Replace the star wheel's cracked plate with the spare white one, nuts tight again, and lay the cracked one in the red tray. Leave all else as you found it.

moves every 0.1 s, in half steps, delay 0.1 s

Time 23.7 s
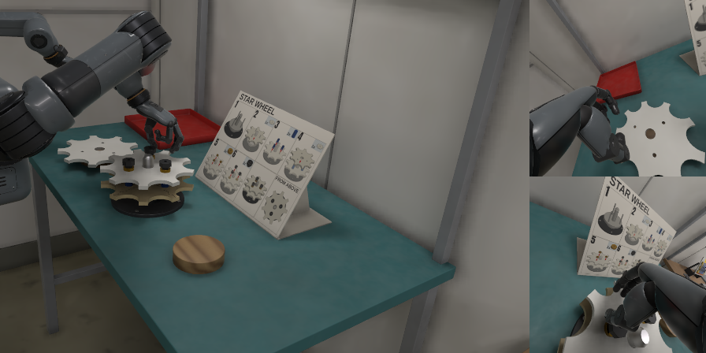C524 R438632590500600500600500497036t521525623i526576625m506577624r487540567e440546515 L368616635512599493448500415021t517479607i526428609m506456575r487460567e265566590

R492500458t494491501 L501498496
R512500455t493495500
R529500466t493500500
R538500482t494504499 L504500499
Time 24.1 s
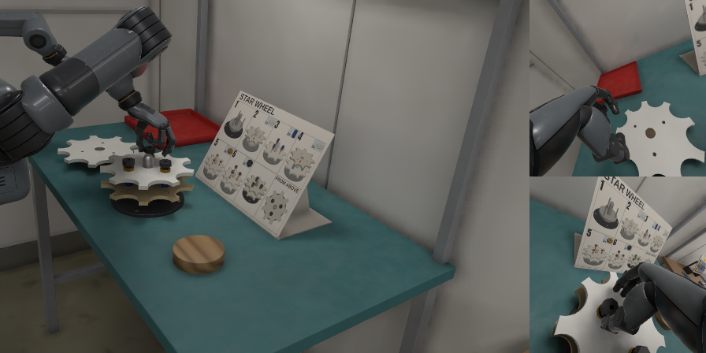C524 R434632582500600500600500497051t520509624i526576625m506577624r487540567e442544511 L368616634512599493448500414021t517479607i526428609m506456575r487460567e265566589

R540500503t497507499
R534500523t499507500
R518500535t501506500 L499500501
R503500542t504505500 L496500501
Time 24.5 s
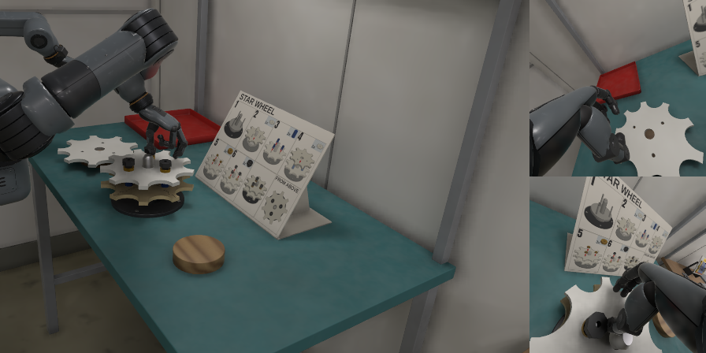C524 R442632581500600499600500497047t512513623i526576625m506577624r487540567e445544508 L369616634512599493448500415021t517479607i526428609m506456575r487460567e265566590

R484500544t506502500
R470500538t506498501
R463498528t505495501e473500527
R466494517t503493501
